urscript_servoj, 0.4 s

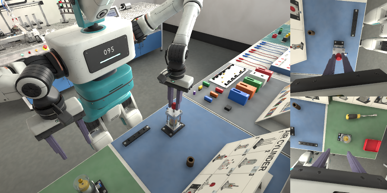R joints 139 73 -121 134 -69 92 63, 304 -288 233, 0 0 -100, -8 -100 0, 71. L joints 129 28 -131 118 -65 59 168, 382 134 161, 0 1 -100, -99 -14 0, 25. Torso joints 334. Base. Camera 696 -318 684, -57 51 -65, 71 70 -7
servoj([2.4211, 1.2673, -2.1156, 2.3388, -1.2124, 1.6100, 1.0946]) # right
rq_move(113) # right
servoj([2.2582, 0.4850, -2.2891, 2.0525, -1.1311, 1.0380, 2.9278]) # left
rq_move(205) # left
set_torso([0.334])
set_base([0.000, 0.000, 0.0000])

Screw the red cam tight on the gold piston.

servoj([2.4201, 1.2657, -2.1158, 2.3373, -1.2124, 1.6092, 1.0942]) # right
servoj([2.2039, 0.5179, -2.2345, 2.0542, -1.1868, 1.0828, 2.5342]) # left
rq_move(255) # left
